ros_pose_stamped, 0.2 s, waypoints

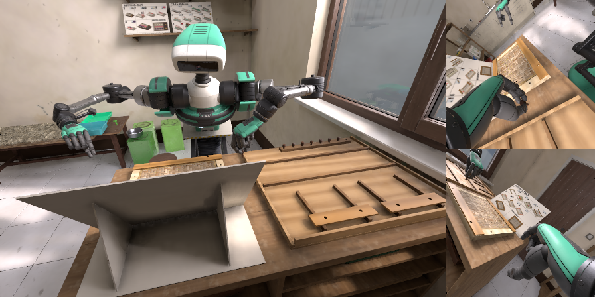R 419 -434 113, 36 32 -88, 66 58 48, 50, tips 15 2 124, 15 91 125, 6 44 74, -9 40 66, -21 40 59. L 450 134 95, 0 0 -100, -11 99 0, 5, tips 15 -37 124, 23 -56 125, 6 -58 125, -10 -43 56, -22 -42 51. Base. Camera 1102 19 476, -87 5 -49, 9 100 -4
right_pose: {position: {x: 0.4189, y: -0.4340, z: 0.1128}, orientation: {x: 0.398, y: 0.883, z: 0.227, w: 0.102}}
right_gripper: {position: 0.0504}
right_thumb: {thumb_x: 0.0150, thumb_y: 0.0020, thumb_z: 0.1243}
right_index: {index_x: 0.0153, index_y: 0.0913, index_z: 0.1254}
right_middle: {middle_x: 0.0064, middle_y: 0.0436, middle_z: 0.0744}
right_ring: {ring_x: -0.0095, ring_y: 0.0404, ring_z: 0.0663}
right_little: {little_x: -0.0215, little_y: 0.0396, little_z: 0.0594}
left_pose: {position: {x: 0.4503, y: 0.1341, z: 0.0952}, orientation: {x: 0.055, y: -0.998, z: 0.001, w: 0.001}}
left_gripper: {position: 0.0054}
left_thumb: {thumb_x: 0.0152, thumb_y: -0.0367, thumb_z: 0.1240}
left_index: {index_x: 0.0235, index_y: -0.0561, index_z: 0.1254}
left_middle: {middle_x: 0.0058, middle_y: -0.0581, middle_z: 0.1251}
left_ring: {ring_x: -0.0099, ring_y: -0.0430, ring_z: 0.0562}
left_little: {little_x: -0.0218, little_y: -0.0420, little_z: 0.0511}
base: {forward: 0.0000, left: 0.0000, turn_left: 0.000}

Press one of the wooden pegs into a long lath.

right_pose: {position: {x: 0.4185, y: -0.4338, z: 0.1131}, orientation: {x: 0.398, y: 0.883, z: 0.227, w: 0.102}}
right_gripper: {position: 0.0501}
right_thumb: {thumb_x: 0.0149, thumb_y: 0.0018, thumb_z: 0.1243}
right_index: {index_x: 0.0153, index_y: 0.0914, index_z: 0.1254}
right_middle: {middle_x: 0.0064, middle_y: 0.0436, middle_z: 0.0745}
right_ring: {ring_x: -0.0095, ring_y: 0.0404, ring_z: 0.0664}
right_little: {little_x: -0.0214, little_y: 0.0396, little_z: 0.0595}
left_pose: {position: {x: 0.4249, y: 0.0851, z: 0.0948}, orientation: {x: 0.055, y: -0.998, z: 0.013, w: -0.002}}
left_gripper: {position: 0.0000}
left_thumb: {thumb_x: 0.0160, thumb_y: -0.0472, thumb_z: 0.1205}
left_index: {index_x: 0.0225, index_y: -0.0520, index_z: 0.1241}
left_middle: {middle_x: 0.0063, middle_y: -0.0526, middle_z: 0.1230}
left_ring: {ring_x: -0.0101, ring_y: -0.0433, ring_z: 0.0561}
left_little: {little_x: -0.0212, little_y: -0.0411, little_z: 0.0517}
base: {forward: 0.0000, left: -0.0001, turn_left: 0.000}
